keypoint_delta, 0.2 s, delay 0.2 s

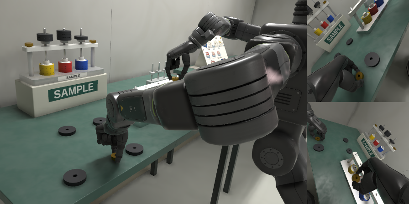R 102 231 919, 0 100 1, -100 0 4, 12, tips 15 27 124, 15 64 125, 7 45 63, -10 43 56, -22 42 51. L -73 405 634, 0 100 0, 39 0 -92, 12, tips 15 -28 124, 15 -65 125, 7 -45 63, -10 -43 56, -22 -42 51. Base. Camera 1272, 3 35 94, 100 -9 0

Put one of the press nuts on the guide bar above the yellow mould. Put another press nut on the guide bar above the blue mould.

R512488574487499497512499501t501513496i502488496m500499500r500499500l501499501 L500500500496499511505499489t501487496i502512497r500500500l501500500 B500500500
